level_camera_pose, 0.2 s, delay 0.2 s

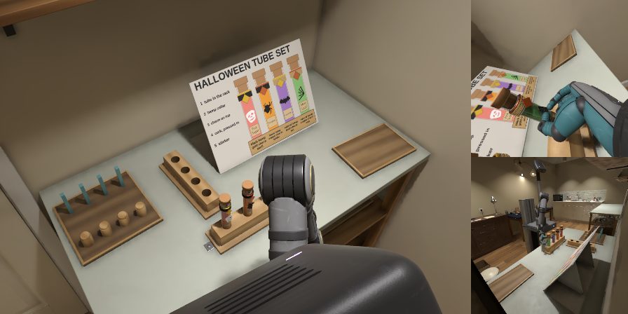R 155 868 692, -55 6 83, 78 40 48, 2, tips 15 28 90, 15 48 91, 5 36 57. Base. Camera 960, 0 74 67, 100 0 0
R539717423445506583578540548002t500500500i500500500m500500500 B500500500

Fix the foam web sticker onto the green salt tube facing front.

R539717423445507583578540549003t500499501i500501500
